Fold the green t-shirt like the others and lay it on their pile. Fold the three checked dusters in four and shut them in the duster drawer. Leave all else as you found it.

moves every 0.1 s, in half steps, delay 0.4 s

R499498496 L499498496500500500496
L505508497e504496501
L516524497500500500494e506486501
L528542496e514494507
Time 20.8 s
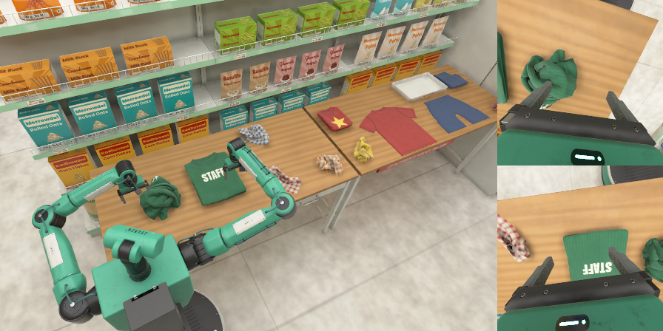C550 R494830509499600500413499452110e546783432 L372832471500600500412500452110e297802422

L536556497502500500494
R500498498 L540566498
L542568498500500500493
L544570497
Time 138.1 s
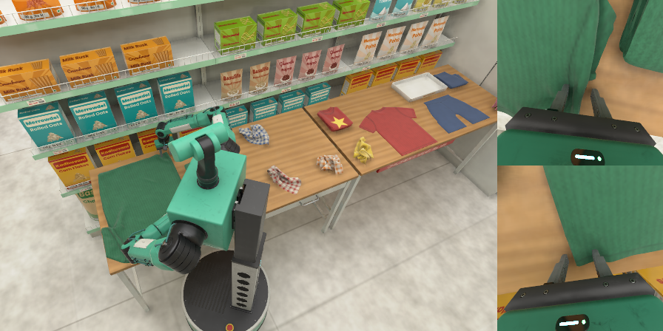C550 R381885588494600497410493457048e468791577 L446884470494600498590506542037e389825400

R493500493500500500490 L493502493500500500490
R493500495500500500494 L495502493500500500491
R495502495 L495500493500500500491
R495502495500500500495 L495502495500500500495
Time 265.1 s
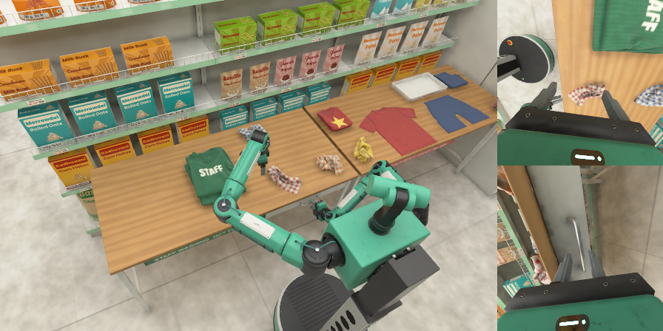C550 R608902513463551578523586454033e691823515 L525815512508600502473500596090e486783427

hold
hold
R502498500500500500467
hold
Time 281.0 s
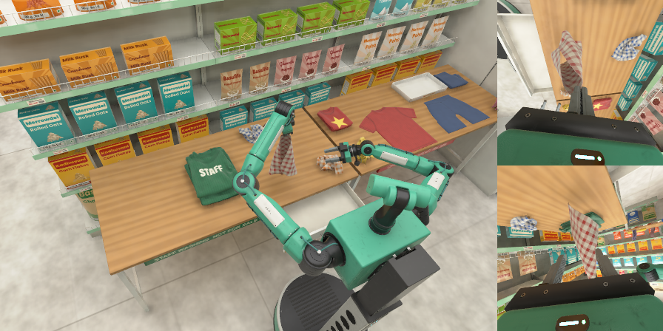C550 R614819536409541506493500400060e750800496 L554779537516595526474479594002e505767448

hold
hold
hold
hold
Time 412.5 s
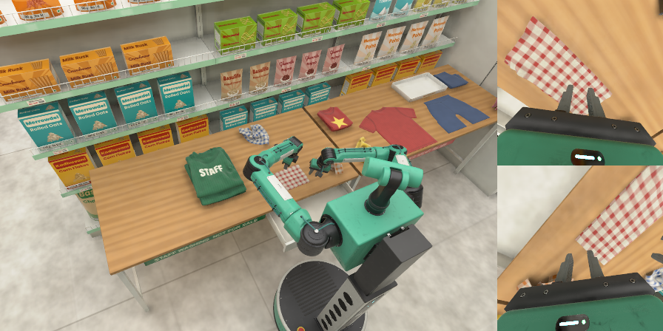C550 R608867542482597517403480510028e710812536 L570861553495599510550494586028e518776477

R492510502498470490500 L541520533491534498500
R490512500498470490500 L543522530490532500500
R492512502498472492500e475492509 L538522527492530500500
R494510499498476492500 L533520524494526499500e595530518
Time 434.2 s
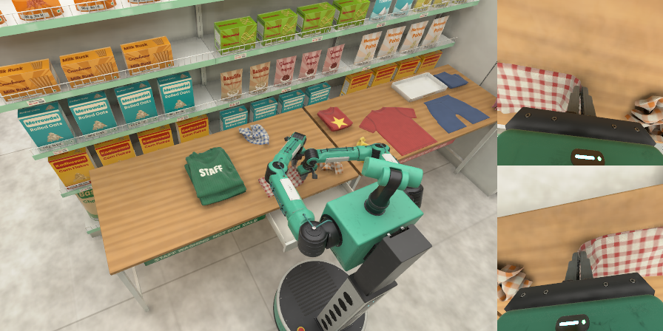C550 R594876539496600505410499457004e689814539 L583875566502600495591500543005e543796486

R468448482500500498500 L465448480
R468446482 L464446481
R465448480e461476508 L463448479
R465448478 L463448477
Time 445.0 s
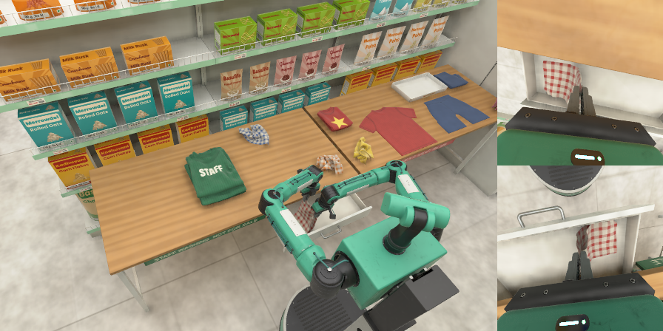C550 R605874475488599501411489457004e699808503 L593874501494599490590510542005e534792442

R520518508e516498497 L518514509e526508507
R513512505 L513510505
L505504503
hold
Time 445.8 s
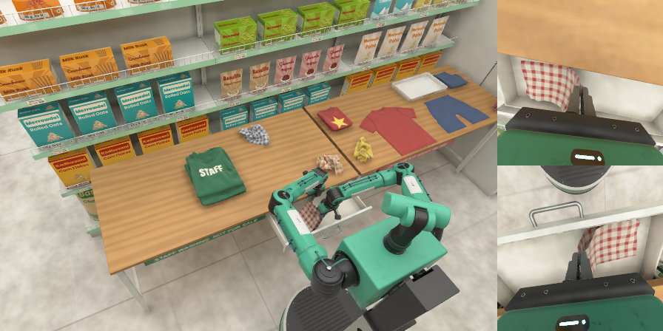C550 R616884480490599502410492457004e709809501 L603884506495600491590508542005e546799446

R497498496
L497496496
R497498496
L497498496
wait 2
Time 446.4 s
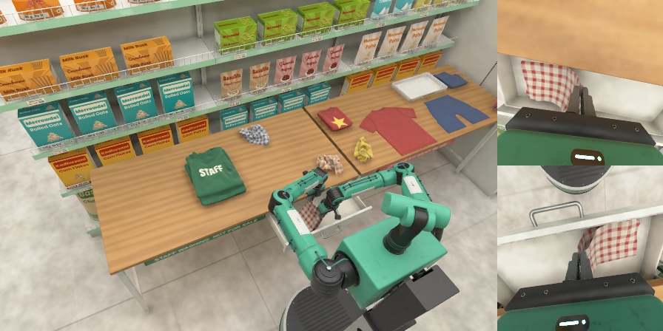C550 R616884480490599502410492457004e709810501 L603883506495600491590508542005e546799446

hold
R493500495502500498500 L493498493502500498500
R484502491503500493500 L485500489503500493500
R475502487504500491500 L475502487504500489500
R468504484504500489500 L471506485504500489500
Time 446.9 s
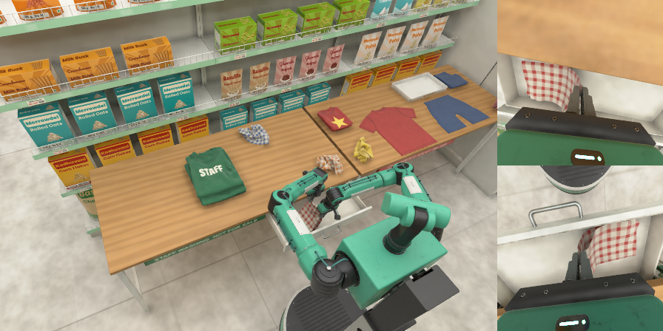C550 R615884480490599502410492457004e708810501 L603883506495600491590508542005e545799445

R468506482504500489500 L470506484504500489500
R468506482506502489500 L474506483504500487500
R467506480506502489500 L472506481504500487500
R469508480504500489500e438504498 L472508481504500489500
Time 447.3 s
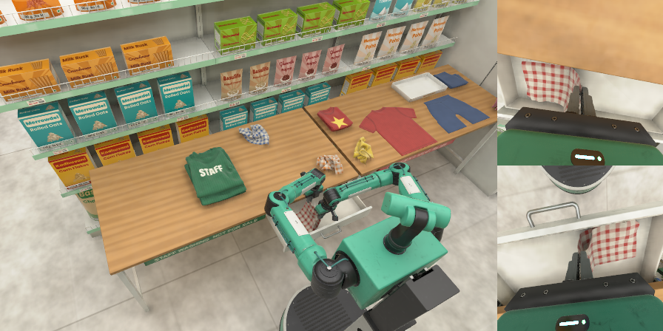C550 R612884479494600504410496457004e702810501 L600884505500600493591503542005e540799443

R471508479504500491500 L470508482504500489500e460506473
R472508481504500491500 L469508480504498489500
R472508481504500489500 L470508482504498489500
R472510481504500489500 L470512482504500489500
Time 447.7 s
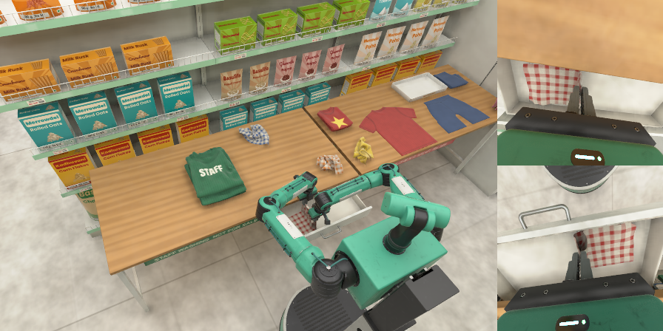C550 R605886475503600507410505457004e689813501 L594886502508600496590494542005e530801438

R470510482504502489500 L470512482504500489500
R470512482504502489500 L470512484504498489500
R472514483504500491500 L472514483504498489500
R475516485504500491500 L472516483504500491500
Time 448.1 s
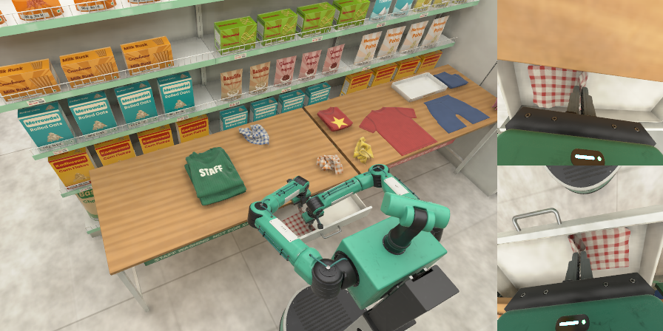C550 R599888471510599510410513458004e677814500 L587888498516599499589486543005e521803431

R476518484504500491500 L475518485504500491500
R475520485504500491500 L477518486504500491500
R475522485504500491500 L479522486504498491500
R477522486504500491500 L479522486504498491500
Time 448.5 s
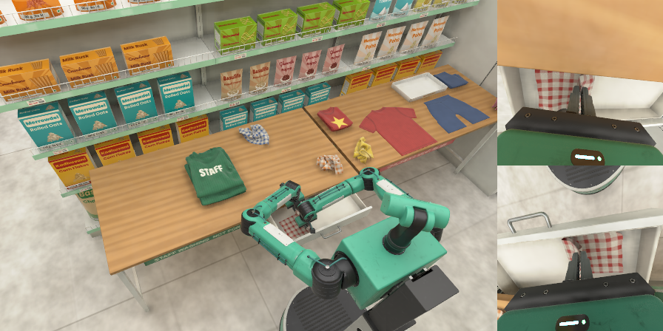C550 R592892468518598512412522459004e665816496 L581891495524597502587478543005e513806424

R479522486505500493500 L479524486504500491500e487516476
R481522487505500493500 L477522488502500491500
R482524489503500493500 L479522488503498493500
R482526489501500496500 L479526488503498495500
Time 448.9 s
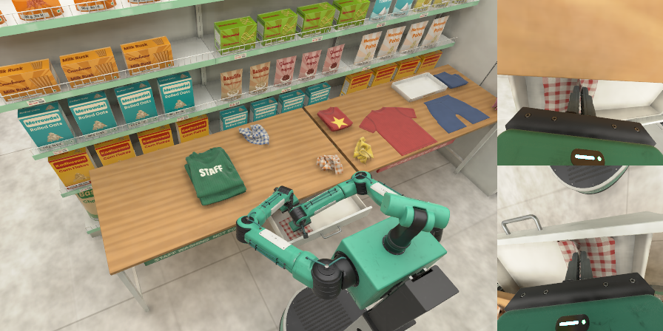C550 R587896465525596515413529460004e655819491 L575895492530595505586471543005e508810417

R484522489502500498500e471508479 L480524490503500495500
R490520492504500497500 L484522491501500496500
R493514495 L488516492
R495510497502500498500 L493510495502500500500
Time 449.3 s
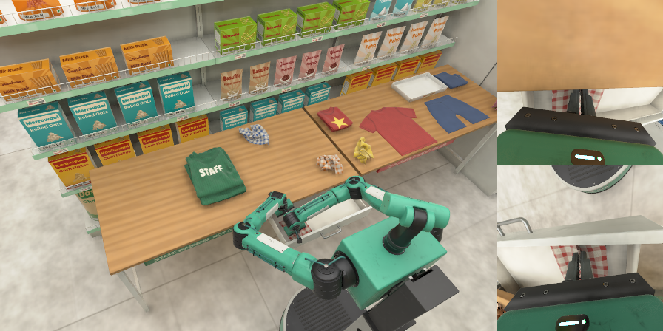C550 R582902462531594517415535461004e647822486 L570901489536593507583465542005e505813412

L499504496502500500500
R502500498500500500500
hold
hold
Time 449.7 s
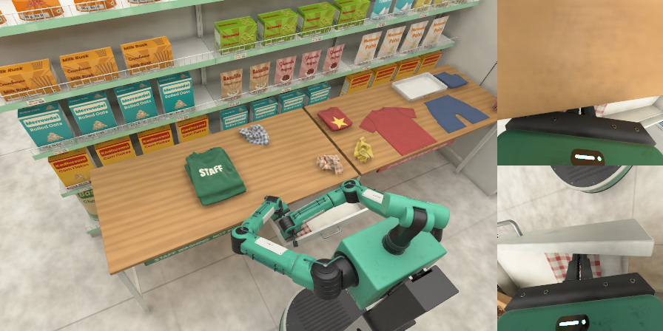C550 R579906461533593519416538461004e643824482 L566906487539592508582462542005e504817408

R502498500
hold
R504498501 L504498501
hold
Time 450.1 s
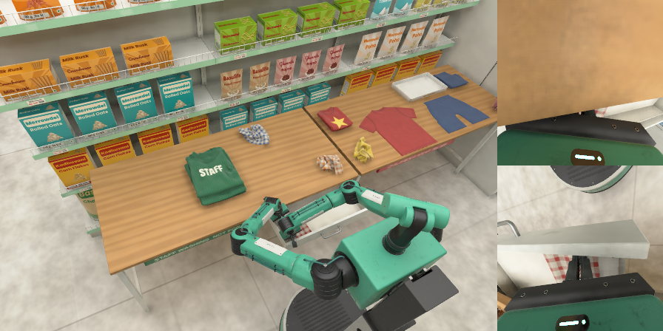C550 R579907461533592519416538461004e642824481 L566907487539592509582461542005e504817407

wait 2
R500498498 L501498494
R497498496500500500515 L498496492500498500514
R495496495498500500509 L496496491498498502508
R493494495498500502507 L495494493
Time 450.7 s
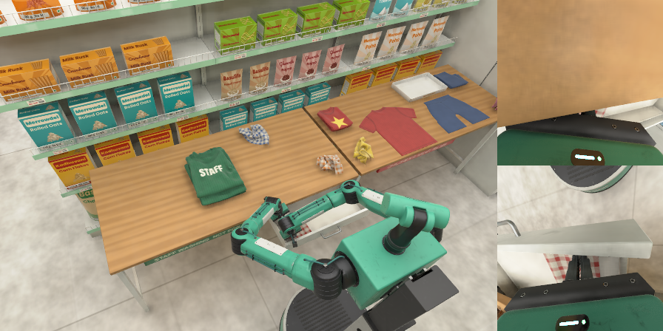C550 R579907461533592519416538461004e642824481 L566907487539592509582461542005e504817408

R495494497499500504500 L497494495499502504500
R495494497497500507500 L497496496497502505503
R491492494496500511500 L493492493496502509500
R484486493495498513503 L486484493493500514500
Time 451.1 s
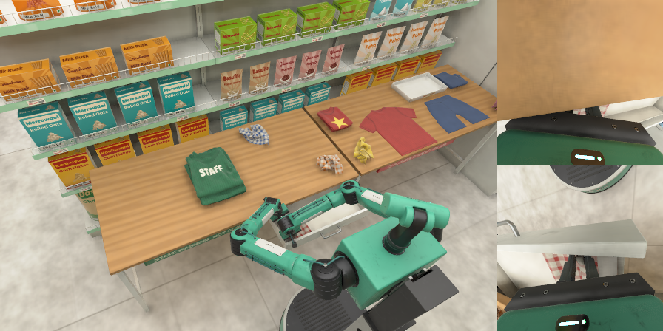C550 R578907460533592518416538461017e641824481 L565906486538592509582462543013e503817407

R484472493493498514500 L485470495493500516500
R487456495493500514504 L489456498493502516506e498462521
R497440505493500516500e529472533 L499440506493502516500e502452530
R509426516493500518504e543464542 L511426516493502516504
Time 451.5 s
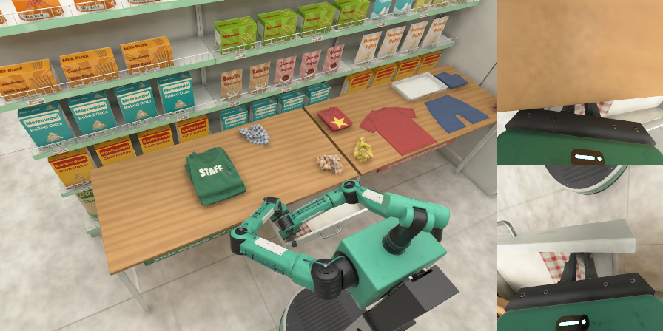C550 R576906460529594517414533460015e642824481 L564906485535594506584466543016e503815408

R519414525493500518500e556460548 L522414526493502518500
R526410529493500518504e562460547 L525410534493502518504
R527416535495500515500 L526416538495502517500
R526428536496500513500 L524430538497502515500
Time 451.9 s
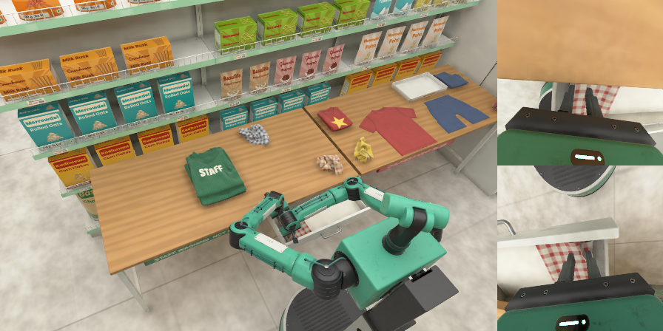C550 R573899459520597512412523458022e647821486 L561899485525597502587477543022e502807412

R517456523 L517458523
R508484509500500502500
hold
R499500496
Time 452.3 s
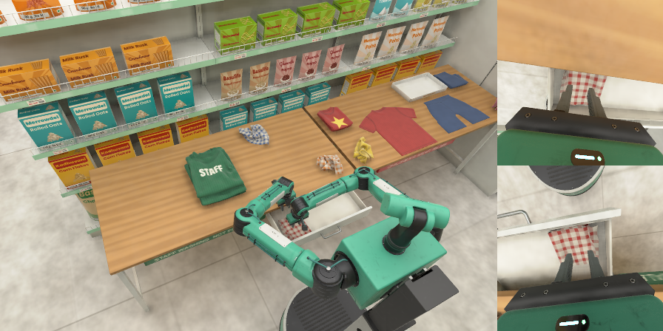C550 R578879466505600508410508457030e660812496 L566879492511599497590491543030e507795421

hold
L502498500
R505496503500498502504 L498494500500496502504
R511494506500496502500 L494486499500488502500
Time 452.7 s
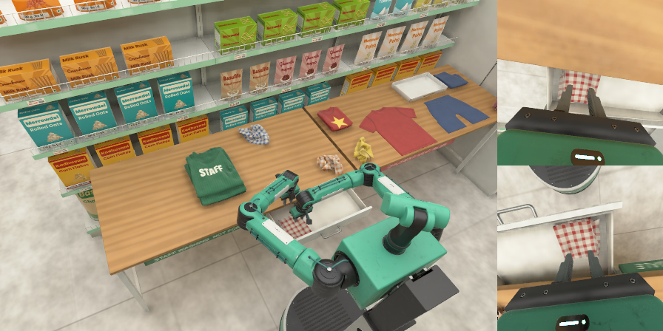C550 R580873469502600507410504457030e664810498 L568874495508600496590495543030e510793425

R519488513503494504500 L489478498500480502500
R524482520503490505500 L487472498501472504500
R529478523503488505500 L484468501501468504500
R530480527503490505500 L482468502501466504500e493478497
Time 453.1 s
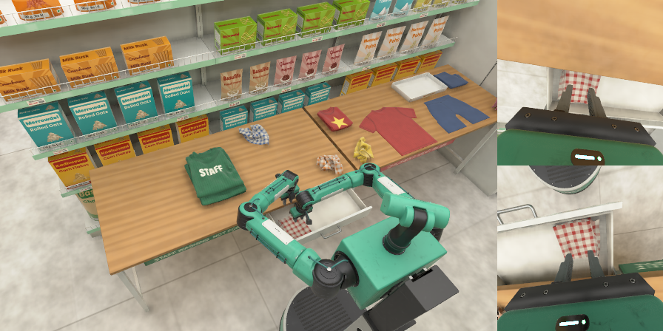C550 R580873469501600507410504457033e665810498 L567873495508600496590495544031e510792425

R528480527503490505500 L480470502499466504500
R530478527503490505505 L480468502499468504505
R528476529503490505504e543476512 L482468502501468504504
R526478529503490505500 L482468504501468504500
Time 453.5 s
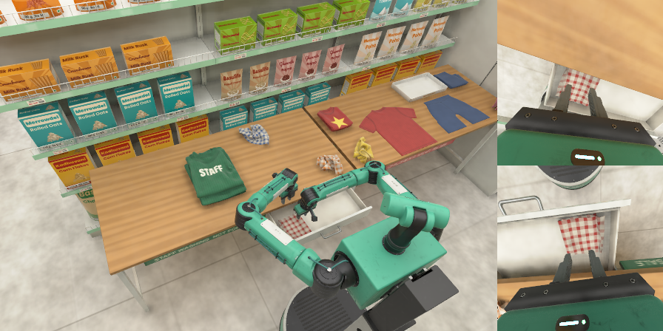C550 R584870473498600509413502451034e672807501 L564868495506600498580497560034e508790423

R527478531503488505500 L483470505501468504500
R529480533503488505500 L481472506501466506500
R529480535505488503500 L481474506501466504500
R528480537505484503505 L481474508502468502505
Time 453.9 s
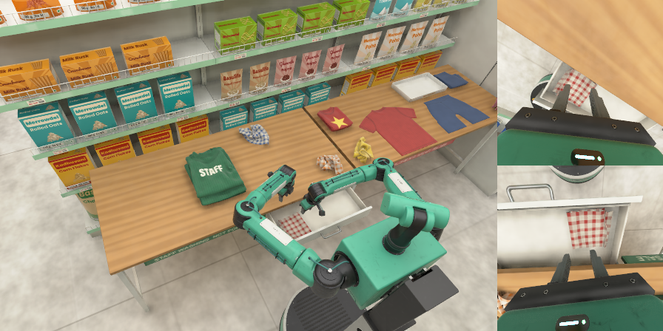C550 R590866479493599511417500445039e682803504 L560862496503600499563499578038e506785422

R526480540507478505500 L481474508504468499500
R526480540509472502500 L484474509504468497497e495486495
R525480542511470502497e543474502 L486474511505468495500
R523480544511468502500 L484474513507468495500
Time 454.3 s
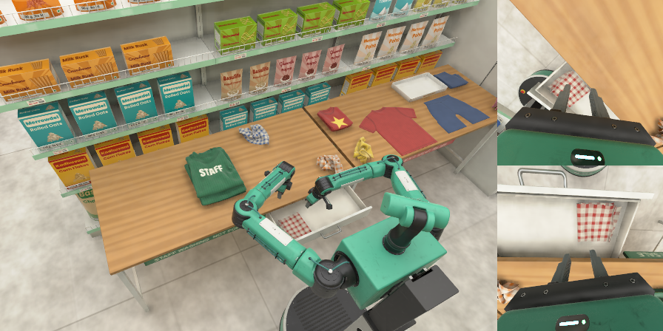C550 R596862486488599512421498438038e692800505 L556857498500600500544500590038e505782421

R522478547509468502500 L482474512507468495500
R522482549509468502500 L482476514507468495500
R521480553511468502500 L485474515507468495500
R519480553511468502500 L485474517505468495500
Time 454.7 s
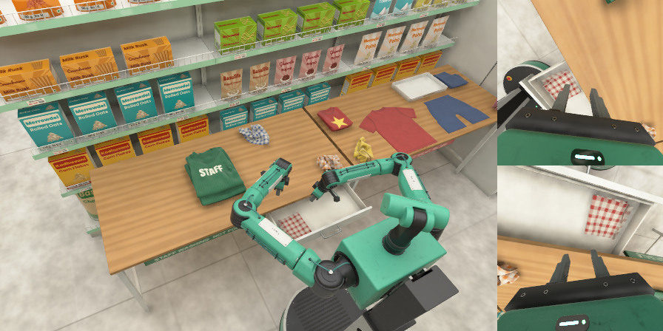C550 R602858496483597516436501423040e702795505 L552851500502600503518496598040e503779419

R519478553509468504500 L483474518505468493500
R519478555509468504500 L483476518507468495500
R517480554509470502500 L483478516507470495500
R514482548509474502500 L484480513505474495500
